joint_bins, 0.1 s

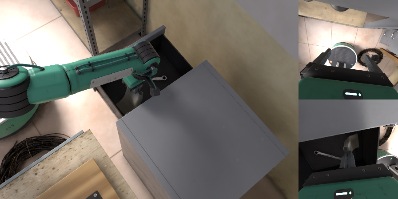R joints -44 117 19 74 117 -78 84, 537 -659 126, -14 0 -99, -99 -1 14, 2. L joints 123 14 -91 90 -58 96 -102, 500 -27 385, 0 0 -100, 0 -100 0, 110. Torso joints 314. Camera 307 -957 1035, 25 25 -94, 80 -60 6

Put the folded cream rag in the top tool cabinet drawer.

118 131 132 122 131 135 126 1 128 128 128 128 128 128 128 255 128
